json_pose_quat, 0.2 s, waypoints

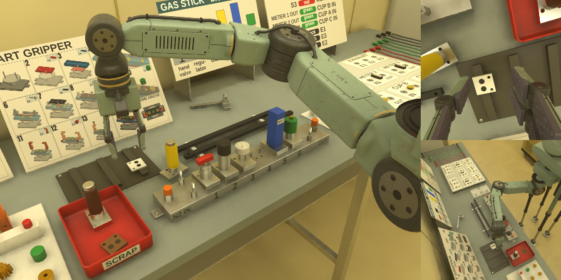R 733 253 101, -1 0 -100, 28 96 0, 50. Base. Camera 96 460 526, 69 -47 -55, -58 -81 -4
{"arm": {"position": [0.733, 0.253, 0.101], "rotation": [0.003, -0.142, -0.990, -0.001], "gripper": 0.050}, "base": [0.000, 0.000, 0.000]}

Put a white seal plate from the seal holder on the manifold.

{"arm": {"position": [0.759, 0.236, 0.072], "rotation": [-0.001, -0.055, -0.998, 0.000]}}
